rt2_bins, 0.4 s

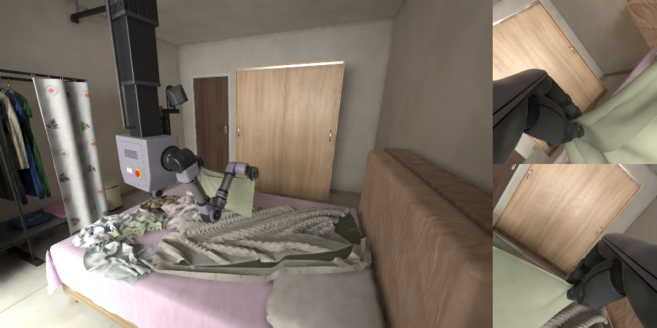R 581 -259 917, 47 9 -88, 86 17 48, 0, tips 11 41 124, 21 50 125, 5 52 126, -11 47 122, -28 48 109. L 580 246 918, 46 -14 -88, -84 26 -48, 0, tips 12 -39 125, 21 -51 126, 5 -54 128, -11 -47 122, -28 -48 109. Base. Camera -564 -1010 1380, 79 55 -25, 57 -82 1

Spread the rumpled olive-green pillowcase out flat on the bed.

0 128 128 128 128 128 128 255 128 128 128 128 128 128 128 128 128 128 128 128 128 128 128 128 128 128 128 128 128 254 128 128 128 128 128 128 128 128 128 128 128 128 128 128 128 230 94 131
